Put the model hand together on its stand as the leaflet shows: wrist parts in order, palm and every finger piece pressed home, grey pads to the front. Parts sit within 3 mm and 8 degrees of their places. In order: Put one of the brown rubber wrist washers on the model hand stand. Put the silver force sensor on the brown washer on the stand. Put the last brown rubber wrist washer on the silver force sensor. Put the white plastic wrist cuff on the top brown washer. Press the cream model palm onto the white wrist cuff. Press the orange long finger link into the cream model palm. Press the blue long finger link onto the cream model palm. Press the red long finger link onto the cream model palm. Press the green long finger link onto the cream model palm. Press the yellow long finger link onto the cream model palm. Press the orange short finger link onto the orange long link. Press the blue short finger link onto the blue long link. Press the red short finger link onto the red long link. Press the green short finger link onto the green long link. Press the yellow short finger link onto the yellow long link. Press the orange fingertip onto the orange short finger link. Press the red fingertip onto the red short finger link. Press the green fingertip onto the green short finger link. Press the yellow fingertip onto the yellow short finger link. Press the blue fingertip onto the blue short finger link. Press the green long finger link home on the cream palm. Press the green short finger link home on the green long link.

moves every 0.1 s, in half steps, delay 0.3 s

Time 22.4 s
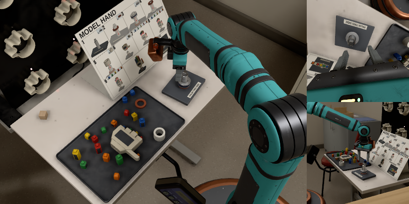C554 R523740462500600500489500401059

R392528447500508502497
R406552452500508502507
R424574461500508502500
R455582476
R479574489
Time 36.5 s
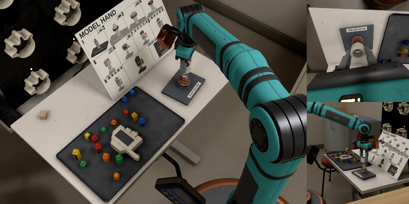C554 R531736466500600500455500411041

hold
hold
hold
hold
hold
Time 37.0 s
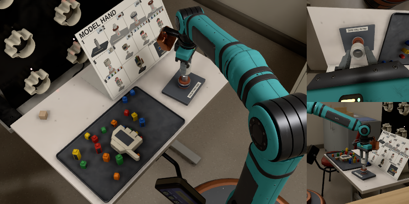C554 R531738467500600500455500411041

R500496496
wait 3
R502504498
R502510498
R502514498
R500514498500502502500
R500514498500508502500
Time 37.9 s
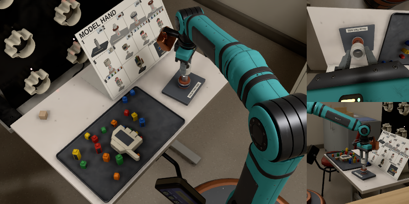C554 R531739466500600500455500411041

R500512498500514500500
R502510498500526500500
R502508498500534500500
R502506498500540500500
R500506496500540500500
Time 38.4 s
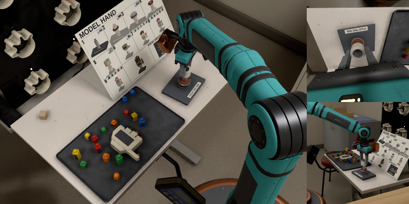C554 R531743466500600500450500413041

R500506498500536500500
R500504498502530500500
hold
R502498496500508500500
R502498496500502500500
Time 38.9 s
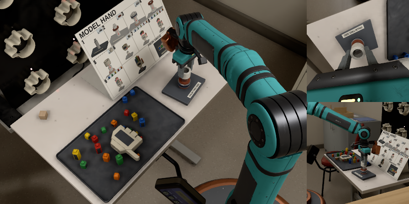C554 R531745466499600500428499431041

hold
hold
R500508498
R502520498
R502526498
R502522498
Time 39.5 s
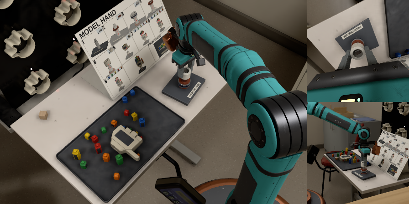C554 R531745466499600500424500435041

R500516498
R500510498
hold
hold
R502500498500500500514
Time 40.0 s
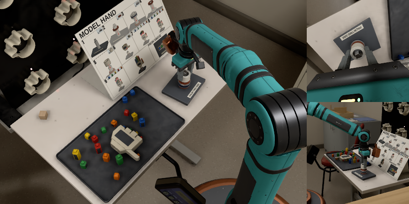C554 R531750466500600500424500435041

R502500498500500500513
hold
hold
hold
hold
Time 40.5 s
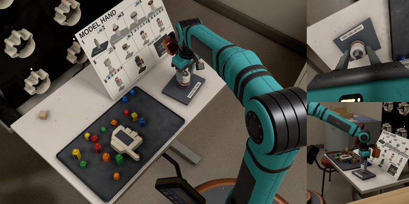C554 R531751466500600500424500435054

R500482498500502500500
R498466496502506502504
R496450494504516506500
R490444490506528510506
R481446483507538512500
R469452471505542514505
R454468452499544514500
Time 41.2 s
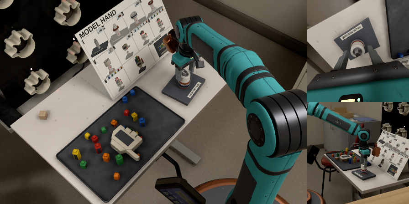C554 R531746466499600501421500438058

R439482435495544514506
R429494421491544514500
R422502413487542515506
R418506409485542513500
R416508408483540513506
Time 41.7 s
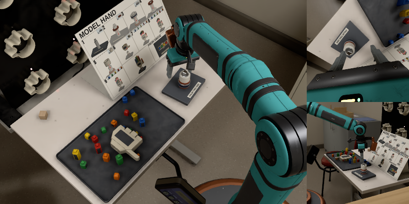C554 R523738459490599504407492465074

R414508406480540511500
R414510404478540511506
R414510404476540509500
R414510402476540509506
R414510402474538505500
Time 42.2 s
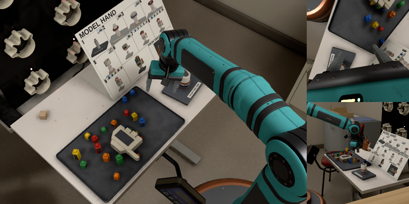C554 R505739439481598498402481498086

R416510404472538503505
R424516413472538501500
R437526425472538499504
R454536444472536495500
R468542459472536491500
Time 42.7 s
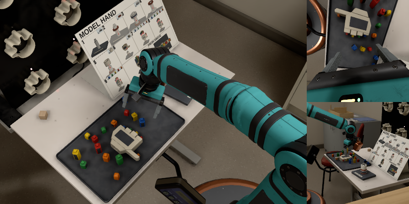C554 R486742419475596487407480531103

R481546473474532491500
R491544482478528491500
R498538490484520493500
R500528496492512496500
hold
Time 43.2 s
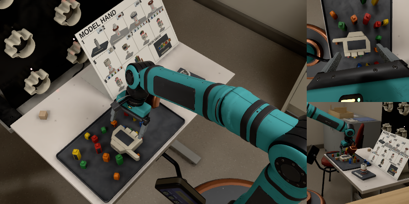C554 R476750407474593475420493559107

hold
R502500498
hold
hold
R500500498502500498500
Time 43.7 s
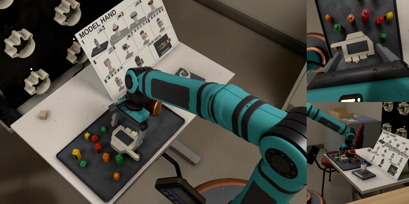C554 R475756405474592471426500567107

R500502498506500494500
R500508498508500492500
R502514498508500494500
R502524498506500496500
R502530498
R500526500
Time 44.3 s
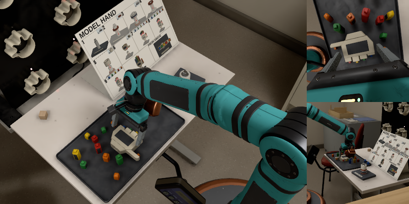C554 R475757405477594473426500567107

R500516500
R502506500
R502502498
hold
R502498498500500500486
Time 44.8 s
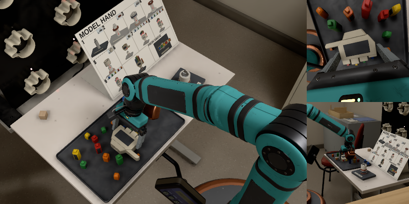C554 R475762405478595476425500567107

hold
hold
hold
R500496498
R500484498500498502500
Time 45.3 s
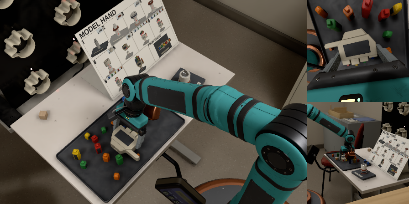C554 R475763405478595476426500567102

R500468498502496504500
R502452500507488512500
R500442502511480522500
R500436504513474529500
R500434508515470531500
R504434510517470531500
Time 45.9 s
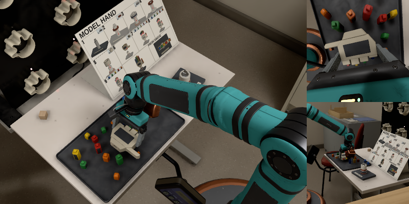C554 R475758405476594477423496563102

R507436512519470531500
R511440514521472531500
R513442515523474531500
R517446519525474531500
R519448523527476531500
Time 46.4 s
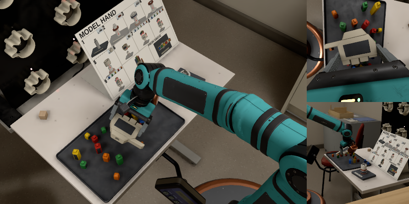C554 R476744407459589481415470542102

R523452527529476529500
R527452531531478527500
R534454537533478525500
R538458540535480525500
R542462544537482524500
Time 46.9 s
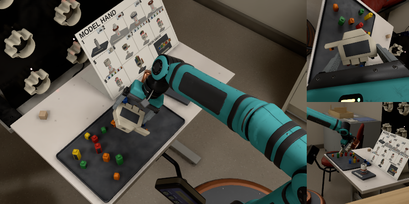C554 R480733413442581489419444517102

R548466548537486522500
R552470554539488520500
R559476558541488518500
R561478561545490516500
R563480563545492514500
